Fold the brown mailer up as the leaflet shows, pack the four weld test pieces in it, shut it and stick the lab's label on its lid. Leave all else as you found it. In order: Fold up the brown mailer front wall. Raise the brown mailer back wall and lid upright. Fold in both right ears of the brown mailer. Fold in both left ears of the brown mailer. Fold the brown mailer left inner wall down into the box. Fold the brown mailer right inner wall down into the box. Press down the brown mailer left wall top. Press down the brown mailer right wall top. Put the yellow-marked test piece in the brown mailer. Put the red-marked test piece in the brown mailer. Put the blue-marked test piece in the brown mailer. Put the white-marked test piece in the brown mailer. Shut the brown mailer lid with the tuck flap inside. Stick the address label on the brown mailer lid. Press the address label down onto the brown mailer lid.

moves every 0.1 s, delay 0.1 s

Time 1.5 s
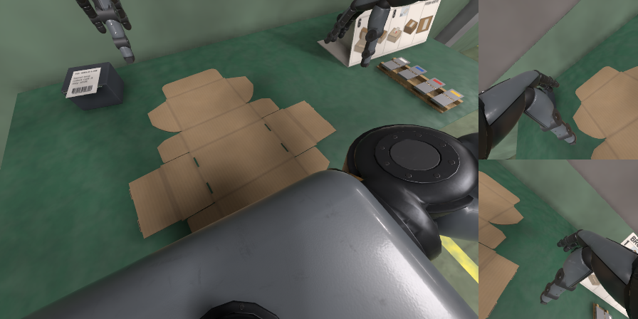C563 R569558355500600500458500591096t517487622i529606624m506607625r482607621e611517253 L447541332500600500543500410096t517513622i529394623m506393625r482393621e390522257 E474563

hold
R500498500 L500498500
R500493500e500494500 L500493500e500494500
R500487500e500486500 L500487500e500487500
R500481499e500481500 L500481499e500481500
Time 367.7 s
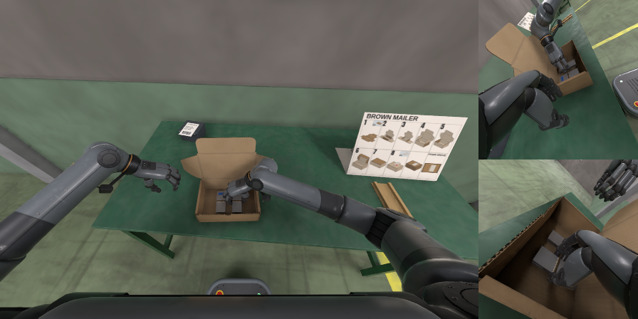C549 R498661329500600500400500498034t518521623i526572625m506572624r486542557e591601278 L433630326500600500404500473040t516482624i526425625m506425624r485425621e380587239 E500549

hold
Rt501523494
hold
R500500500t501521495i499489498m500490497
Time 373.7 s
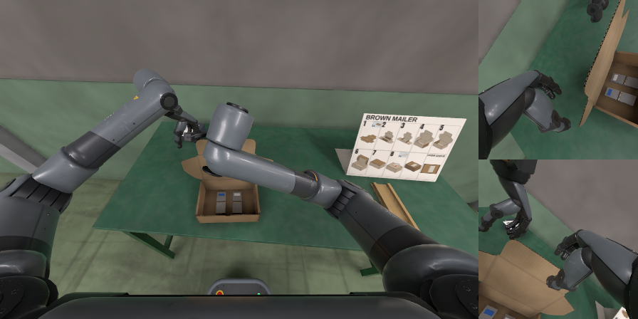C549 R492587347499597526499474597048t517514623i526579625m506579624r487540567e568595295 L452604360486594470450467420056t516490624i527417625m506417624r484417621e396576285 E500549

R500500500
R501501501t500503500i500497500m500498500
R500506502499500500500t500509500i499492500m500492500
R500511503t500512500i499488500m500489500 L500500500
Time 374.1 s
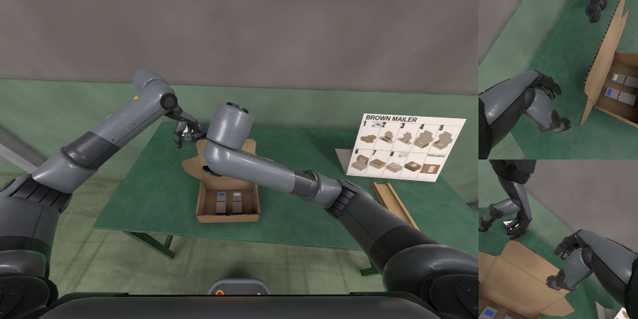C549 R492588347499597526499474597046t517515624i526578625m506578624r487540567e568595295 L452604361486595471450468420056t516490624i527417625m506417624r484417621e396576285 E500549

R499514503499500500500t500504500i500495500m500495500
R500515503499500500500t500506499i500497499m500498499r500500499
R500516503t499500500i500497500m500499500r500499500
R500515504499500500500t500503500m500496500r500499500
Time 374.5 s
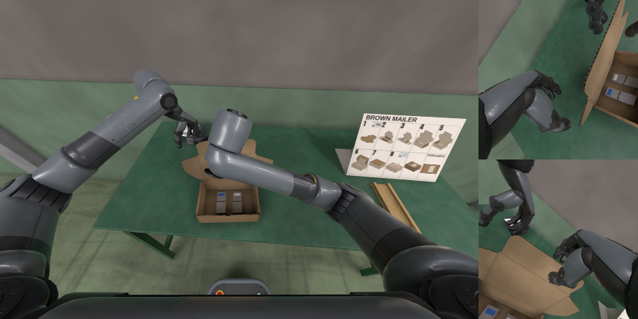C549 R492594349499597524499476597029t517524623i526570624m506570624r487540566e569598293 L452604361486595471450468420056t516490624i527417625m506417624r484417621e396576285 E500549

R500509502t500502500m500497501r500500501
Rt500504500i500498500m500499500r500501500
R500500500t501512497i499493498m500495498r500501498
Rt500499500i500499500m500499500r500500499
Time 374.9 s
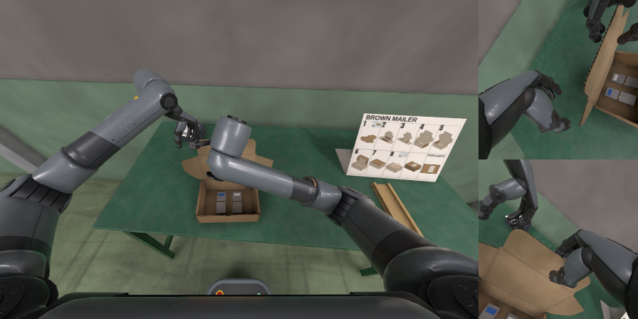C549 R491597350499597524498476597023t517527623i525566625m506567624r487540567e570598292 L452604361486595471450468420056t516490624i527417625m506417624r484417621e396576285 E500549

Rt500505499i500496499m500496499r500500499
Rt499499502i500498501m500498502r500500501
Rt500501501m500497501r500500501
Rt500501501i500497501m500497501
